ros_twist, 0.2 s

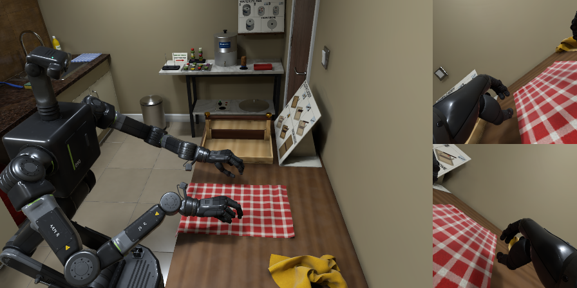R 659 -131 73, 64 5 -77, 77 8 64, 27, tips 14 26 124, 24 68 125, 6 68 125, -10 40 66, -21 39 60. L 659 110 76, 64 -6 -77, -76 7 -64, 28, tips 15 -26 125, 23 -68 126, 6 -68 125, -10 -40 66, -22 -39 60. Base. Camera 706 -853 833, -11 84 -54, 99 10 -4

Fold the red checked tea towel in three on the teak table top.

right_twist: {linear: {x: -0.177, y: 0.005, z: 0.010}, angular: {x: 0.02, y: -0.17, z: 0.03}}
right_gripper: {position: 0.032}
right_thumb: {thumb_x: 0.002, thumb_y: -0.007, thumb_z: 0.000}
right_index: {index_x: 0.000, index_y: 0.008, index_z: 0.000}
right_middle: {middle_x: 0.000, middle_y: 0.007, middle_z: 0.000}
right_ring: {ring_x: 0.000, ring_y: 0.000, ring_z: 0.000}
right_little: {little_x: 0.000, little_y: 0.000, little_z: 0.000}
left_twist: {linear: {x: -0.177, y: -0.011, z: 0.011}, angular: {x: -0.03, y: -0.17, z: 0.02}}
left_gripper: {position: 0.032}
left_thumb: {thumb_x: 0.000, thumb_y: 0.007, thumb_z: 0.000}
left_index: {index_x: 0.000, index_y: -0.008, index_z: 0.000}
left_middle: {middle_x: 0.000, middle_y: -0.008, middle_z: 0.000}
left_ring: {ring_x: 0.000, ring_y: 0.000, ring_z: 0.000}
left_little: {little_x: 0.000, little_y: 0.000, little_z: 0.000}
cmd_vel: {linear: {x: 0.000, y: 0.000}, angular: {z: 0.00}}
